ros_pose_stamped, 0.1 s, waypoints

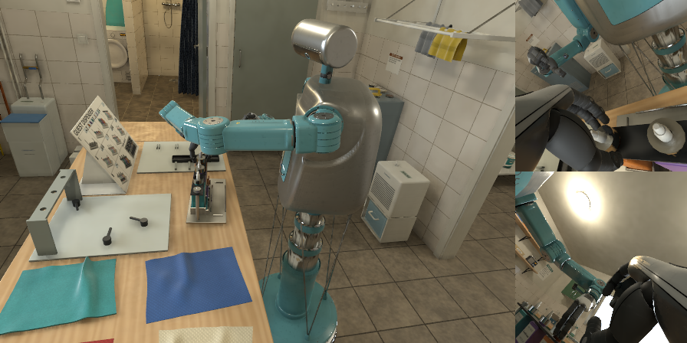R 332 -189 204, 40 84 -37, 16 33 93, 22, tips 17 21 106, 17 72 108, 6 44 74. L 462 -3 149, 0 0 -100, 68 73 0, 43, tips 15 -18 124, 24 -75 126, 6 -76 125. Base. Camera 143 1079 740, 7 -87 -49, -99 -13 8
right_pose: {position: {x: 0.3322, y: -0.1895, z: 0.2039}, orientation: {x: 0.186, y: 0.807, z: 0.547, w: 0.125}}
right_gripper: {position: 0.0222}
right_thumb: {thumb_x: 0.0169, thumb_y: 0.0209, thumb_z: 0.1062}
right_index: {index_x: 0.0167, index_y: 0.0725, index_z: 0.1080}
right_middle: {middle_x: 0.0063, middle_y: 0.0437, middle_z: 0.0741}
left_pose: {position: {x: 0.4625, y: -0.0027, z: 0.1488}, orientation: {x: -0.364, y: -0.931, z: -0.002, w: 0.000}}
left_gripper: {position: 0.0425}
left_thumb: {thumb_x: 0.0154, thumb_y: -0.0179, thumb_z: 0.1244}
left_index: {index_x: 0.0242, index_y: -0.0751, index_z: 0.1256}
left_middle: {middle_x: 0.0059, middle_y: -0.0758, middle_z: 0.1253}
base: {forward: 0.0000, left: 0.0000, turn_left: 0.000}

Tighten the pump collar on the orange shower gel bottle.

right_pose: {position: {x: 0.3321, y: -0.1894, z: 0.2039}, orientation: {x: 0.186, y: 0.807, z: 0.546, w: 0.125}}
right_gripper: {position: 0.0223}
right_thumb: {thumb_x: 0.0168, thumb_y: 0.0209, thumb_z: 0.1062}
right_index: {index_x: 0.0167, index_y: 0.0725, index_z: 0.1079}
right_middle: {middle_x: 0.0063, middle_y: 0.0437, middle_z: 0.0742}
left_pose: {position: {x: 0.4620, y: -0.0029, z: 0.1496}, orientation: {x: -0.073, y: -0.997, z: -0.003, w: 0.001}}
left_thumb: {thumb_x: 0.0155, thumb_y: -0.0180, thumb_z: 0.1245}
left_index: {index_x: 0.0242, index_y: -0.0752, index_z: 0.1256}
left_middle: {middle_x: 0.0059, middle_y: -0.0749, middle_z: 0.1253}
base: {forward: -0.0001, left: -0.0002, turn_left: 0.000}
